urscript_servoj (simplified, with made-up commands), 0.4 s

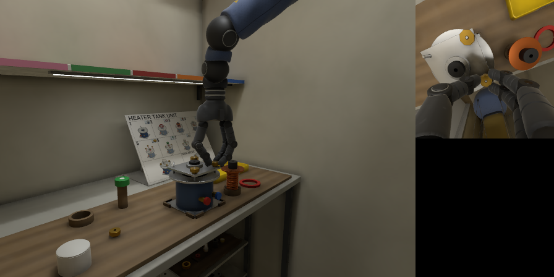R joints 123 24 -146 96 -45 25 -87, 836 -241 156, 0 1 -100, -42 -91 -1, 13, tips 0 -19 176, 15 15 177, -15 18 178. Torso joints 723. Base. Camera 369 310 344, 66 -73 -17, -74 -67 1
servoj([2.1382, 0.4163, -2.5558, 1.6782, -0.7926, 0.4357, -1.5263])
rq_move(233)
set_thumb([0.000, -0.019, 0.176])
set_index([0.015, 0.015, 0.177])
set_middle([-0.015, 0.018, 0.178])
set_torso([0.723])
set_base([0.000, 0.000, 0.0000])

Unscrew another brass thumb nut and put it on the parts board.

servoj([2.1424, 0.4112, -2.5640, 1.6818, -0.7843, 0.4421, -2.3074])
rq_move(254)
set_thumb([0.000, 0.000, 0.168])
set_index([0.015, 0.003, 0.173])
set_middle([-0.015, 0.002, 0.172])
set_base([0.000, 0.000, -0.0001])
